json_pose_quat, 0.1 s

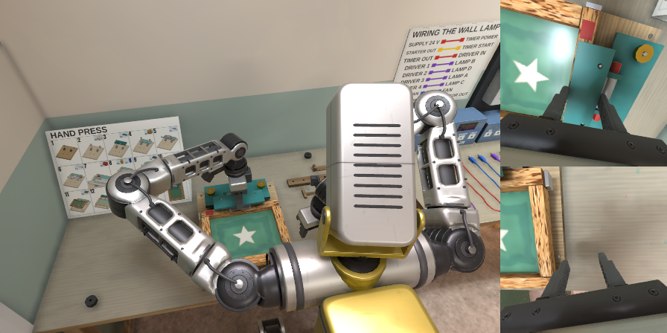R 250 -9 93, 20 5 -98, 20 -98 -1, 50. L 404 183 100, 0 -1 -100, 100 1 0, 50. Base. Camera -217 229 814, 72 -10 -68, -17 -99 -3
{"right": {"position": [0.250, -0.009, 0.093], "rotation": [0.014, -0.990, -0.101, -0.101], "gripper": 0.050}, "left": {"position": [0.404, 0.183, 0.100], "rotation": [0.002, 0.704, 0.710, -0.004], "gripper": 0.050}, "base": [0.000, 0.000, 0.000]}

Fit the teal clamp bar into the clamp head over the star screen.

{"left": {"position": [0.404, 0.183, 0.093], "gripper": 0.039}}
